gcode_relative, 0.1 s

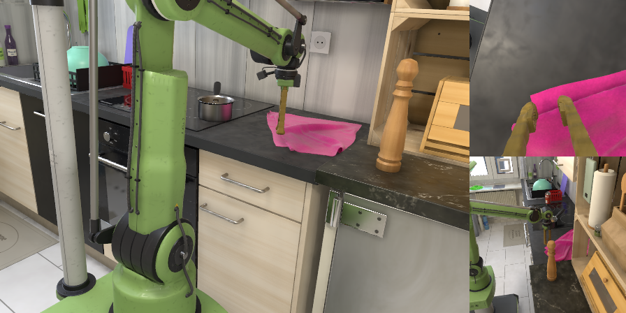R 629 45 955, 0 0 -100, 84 54 0, 28. Camera -431 -527 1312, 76 54 -36, 59 -81 5

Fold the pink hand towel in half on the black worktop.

G91 G1 X0.1 Y0.4 Z-10.9
